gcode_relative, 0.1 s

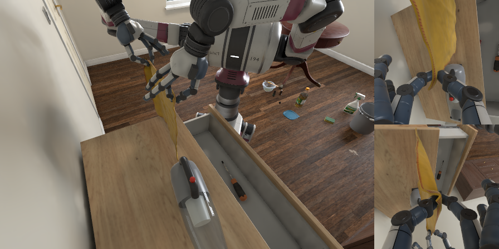R 382 -300 472, 13 55 -83, -79 56 25, 0, tips 0 -3 143, 23 78 145, 0 9 150, -23 77 145. L 560 -120 485, 11 -33 -94, -41 84 -34, 0, tips 0 9 146, 23 -78 145, 0 -6 148, -23 -83 144. Camera 962 45 826, -65 -21 -73, -31 95 0

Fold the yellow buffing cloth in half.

T1 G91 G1 X3.2 Y-3.2 Z1.5 A-0.3 B0.1 C-0.1 S0.0
T2 G91 G1 X2.1 Y-2.1 Z1.9 A-0.1 B-0.1 C-0.2 S0.0
